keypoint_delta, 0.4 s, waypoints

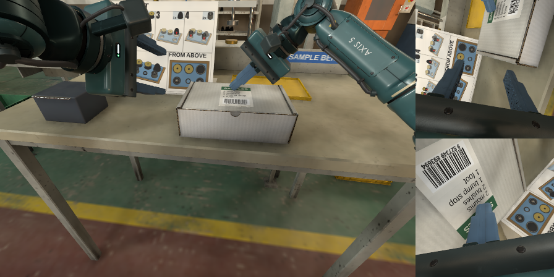R 71 170 474, -62 75 24, -70 -66 26, 0. L -91 102 356, 42 46 78, -5 87 -48, 60. Base. Head 7 36. Camera 263, 0 58 81, 100 0 0

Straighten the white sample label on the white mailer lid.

R498501482500501499500501499 L500500500 B500500500
